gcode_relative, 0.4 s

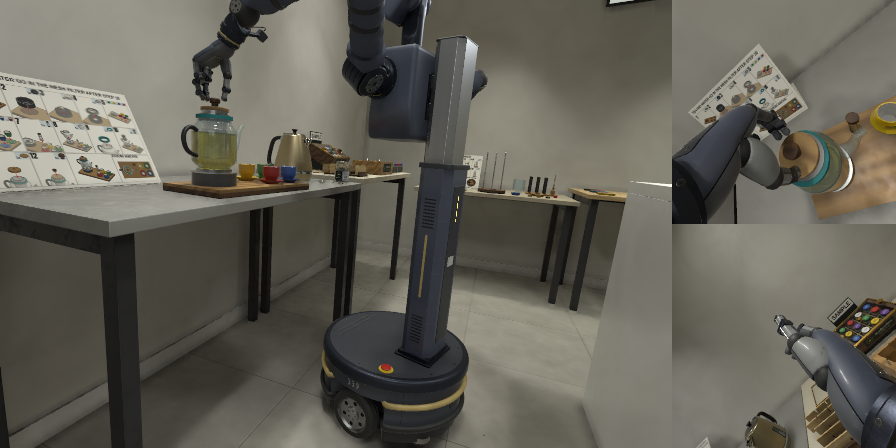R 388 -546 1171, 36 93 8, 90 -37 23, 0, tips 64 96 80, 23 80 105, 5 84 111, -13 79 106, -32 68 91. L 310 567 1060, 1 -1 -100, -96 -28 -1, 48, tips 15 -15 125, 23 -78 125, 6 -78 125, -10 -40 66, -21 -39 60. Base. Camera -601 1156 931, 61 -77 -19, -77 -63 7

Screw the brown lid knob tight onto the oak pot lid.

T2 G91 G1 X0.1 Y-0.1 Z-0.1 A0.0 B0.0 C-2.7 S21.5
T2 M100 (thumb) 0.0 -14.4 0.1
T2 M100 (index) 0.0 13.6 0.0
T2 M100 (middle) 0.0 13.2 0.3
